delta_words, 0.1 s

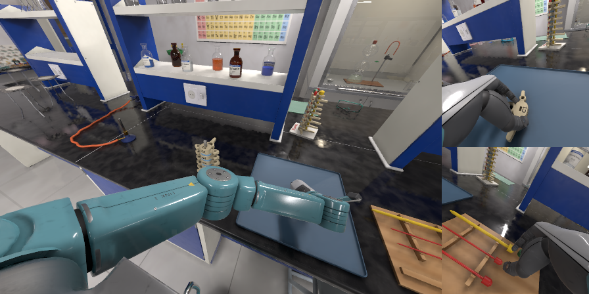R 727 448 118, -24 96 11, 40 0 92, 17, tips 15 24 124, 16 69 125, 6 43 74. L 316 506 313, 45 87 21, 42 0 -91, 21, tips 15 -21 125, 15 -70 126, 6 -43 74. Base. Head 23 40. Camera 527, 0 64 77, 100 0 0

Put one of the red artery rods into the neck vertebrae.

R down 1 near 1 tipaway 0 close 4t500503499i500497499m500500500 L up 1 close 16t501489498i502512497m500500498
